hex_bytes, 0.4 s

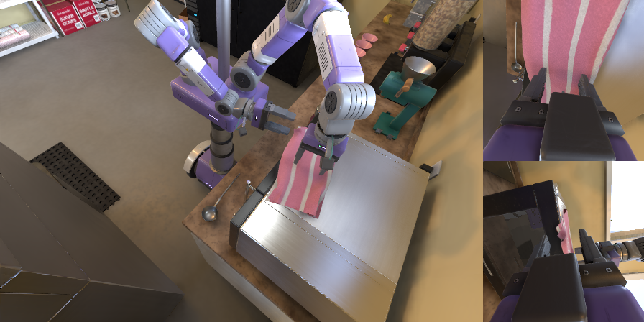R 188 529 495, 93 3 -36, 3 -100 -1, 60. L 222 501 322, 0 100 -1, 89 0 -45, 65. Camera 825, 5 84 54, 100 -6 0

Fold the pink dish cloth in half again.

8038099667FC80B80171C9B586D70A7FA57F7DAACB
